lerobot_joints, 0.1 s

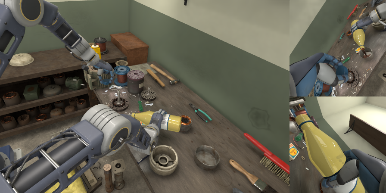R joints -23 84 2 65 -15 -53 -7, 874 222 104, 66 32 -68, 46 54 70, 68, tips 14 -2 105, 17 79 105, 3 79 105, -11 80 102. L joints 38 45 -6 92 65 37 -104, 691 461 251, 0 0 -100, -98 17 0, 26, tips 14 -18 105, 20 -56 105, 5 -56 105, -8 -36 47. Torso joints 530. Camera 447 -304 768, 42 67 -61, 87 -49 6
{"right_j1.pos": -23.1, "right_j2.pos": 84.4, "right_j3.pos": 2.2, "right_j4.pos": 65.1, "right_j5.pos": -15.4, "right_j6.pos": -53.1, "right_j7.pos": -6.5, "right_grip.pos": 85, "right_thumb_x.pos": 13.9, "right_thumb_y.pos": -1.8, "right_thumb_z.pos": 104.7, "right_index_x.pos": 17.5, "right_index_y.pos": 78.9, "right_index_z.pos": 105.4, "right_middle_x.pos": 3.1, "right_middle_y.pos": 79.0, "right_middle_z.pos": 105.2, "right_ring_x.pos": -10.6, "right_ring_y.pos": 80.4, "right_ring_z.pos": 102.0, "left_j1.pos": 38.3, "left_j2.pos": 45.1, "left_j3.pos": -6.2, "left_j4.pos": 91.9, "left_j5.pos": 64.6, "left_j6.pos": 36.5, "left_j7.pos": -103.6, "left_grip.pos": 32, "left_thumb_x.pos": 14.0, "left_thumb_y.pos": -17.8, "left_thumb_z.pos": 104.5, "left_index_x.pos": 20.3, "left_index_y.pos": -55.9, "left_index_z.pos": 105.4, "left_middle_x.pos": 5.4, "left_middle_y.pos": -56.5, "left_middle_z.pos": 105.0, "left_ring_x.pos": -8.2, "left_ring_y.pos": -35.8, "left_ring_z.pos": 46.7, "t1.pos": 529.8}

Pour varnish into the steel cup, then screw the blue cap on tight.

{"right_j1.pos": -23.0, "right_j2.pos": 84.3, "right_j3.pos": 2.2, "right_j4.pos": 65.3, "right_j5.pos": -15.4, "right_j6.pos": -53.1, "right_j7.pos": -6.4, "right_grip.pos": 66, "right_thumb_x.pos": 14.9, "right_thumb_y.pos": 36.2, "right_thumb_z.pos": 101.0, "right_index_x.pos": 17.1, "right_index_y.pos": 58.5, "right_index_z.pos": 105.4, "right_middle_x.pos": 3.8, "right_middle_y.pos": 67.0, "right_middle_z.pos": 104.2, "right_ring_x.pos": -10.2, "right_ring_y.pos": 76.5, "right_ring_z.pos": 102.6, "left_j1.pos": 38.3, "left_j2.pos": 45.1, "left_j3.pos": -6.2, "left_j4.pos": 91.9, "left_j5.pos": 64.6, "left_j6.pos": 36.5, "left_j7.pos": -103.6, "left_grip.pos": 14, "left_thumb_x.pos": 15.1, "left_thumb_y.pos": -43.8, "left_thumb_z.pos": 96.5, "left_index_x.pos": 18.5, "left_index_y.pos": -44.8, "left_index_z.pos": 102.2, "left_middle_x.pos": 4.0, "left_middle_y.pos": -42.5, "left_middle_z.pos": 99.0, "left_ring_x.pos": -8.2, "left_ring_y.pos": -35.9, "left_ring_z.pos": 46.6, "t1.pos": 529.9}
